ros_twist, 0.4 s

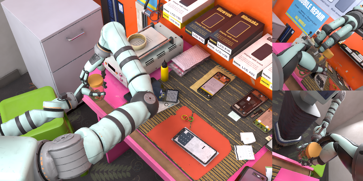R 503 -225 186, 0 1 -100, -52 85 1, 49, tips 12 8 104, 18 70 105, 4 69 105. L 503 -251 143, 1 -100 2, -100 -1 3, 29, tips 13 -11 106, 18 -56 104, 4 -50 105. Camera -422 -506 1262, 63 9 -77, 7 -100 -6

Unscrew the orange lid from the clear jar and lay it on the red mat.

right_twist: {linear: {x: -0.002, y: 0.000, z: 0.025}, angular: {x: 0.00, y: 0.00, z: 0.02}}
right_gripper: {position: 0.034}
right_thumb: {thumb_x: 0.000, thumb_y: 0.000, thumb_z: 0.000}
right_index: {index_x: 0.000, index_y: 0.000, index_z: 0.000}
right_middle: {middle_x: 0.000, middle_y: 0.000, middle_z: 0.000}
left_twist: {linear: {x: 0.000, y: 0.000, z: 0.000}, angular: {x: 0.00, y: 0.00, z: 0.00}}
left_gripper: {position: 0.015}
left_thumb: {thumb_x: 0.000, thumb_y: 0.000, thumb_z: 0.000}
left_index: {index_x: 0.000, index_y: 0.000, index_z: 0.000}
left_middle: {middle_x: 0.000, middle_y: 0.000, middle_z: 0.000}
